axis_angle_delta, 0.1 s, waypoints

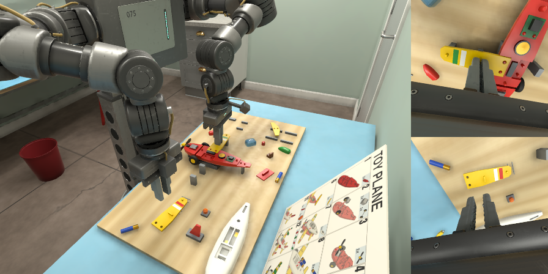R 516 -336 920, 0 0 -100, -3 100 0, 14. L 447 -33 866, -1 1 -100, 18 -98 -1, 3. Camera 883 -587 1364, -55 62 -56, 77 64 -4

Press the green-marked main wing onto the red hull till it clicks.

right position: 0.0 0.0 0.0
left position: 0.0 0.0 -0.5; gripper: 0.0
